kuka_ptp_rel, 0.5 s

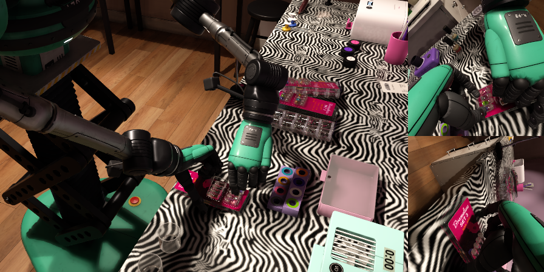R joints -66 140 30 112 -49 -13 91, 473 -102 12, 57 4 -82, -7 100 0, 67, tips 15 -8 123, 16 104 124, 6 44 72, -10 40 62, -21 39 56. L joints 64 7 -62 64 74 -65 -44, 533 -101 47, 0 0 -100, -7 100 0, 8, tips 15 -30 124, 15 -64 125, 7 -43 70, -10 -40 63, -21 -39 57. Torso joints 229. Camera 658 -595 614, -28 70 -66, 93 37 0

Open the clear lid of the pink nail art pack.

R: PTP_REL {A1 1.41, A2 0.04, A3 -1.14, A4 1.44, A5 0.87, A6 -0.67, A7 -0.45}
R: GRIP(38.5)
R: SET_thumb({thumb_x -0.3, thumb_y 21.4, thumb_z 2.5})
R: SET_index({index_x 0.2, index_y -20.4, index_z 2.7})
R: SET_middle({middle_x 0.0, middle_y -0.9, middle_z -1.2})
R: SET_ring({ring_x 0.1, ring_y -0.2, ring_z -0.1})
R: SET_little({little_x 0.4, little_y 0.7, little_z -0.6})
L: GRIP(8.3)
L: SET_thumb({thumb_x 0.0, thumb_y -0.1, thumb_z 0.2})
L: SET_index({index_x 0.6, index_y 1.8, index_z 0.2})
L: SET_middle({middle_x 0.2, middle_y 0.5, middle_z -0.6})
L: SET_ring({ring_x 0.1, ring_y -0.6, ring_z -0.8})
L: SET_little({little_x -0.5, little_y -0.6, little_z -0.4})
